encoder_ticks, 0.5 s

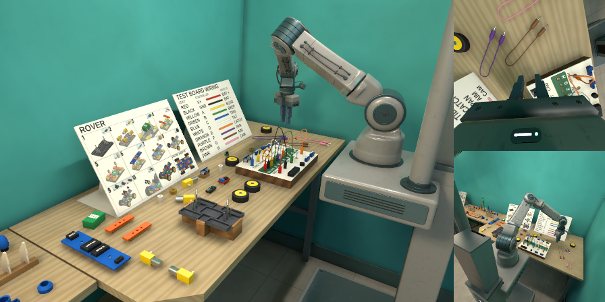R joints -8 56 -61 101 -125 -58 38, 492 -288 136, -2 -3 -100, -92 38 1, 22. Torso joints 531. Base. Camera -73 1168 609, 47 -80 -38, -85 -52 2
1956,2687,1352,3202,631,1383,2483,22,531,0,0,2048

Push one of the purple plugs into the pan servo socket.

1938,2844,1253,3049,564,1342,2768,22,531,0,0,2048
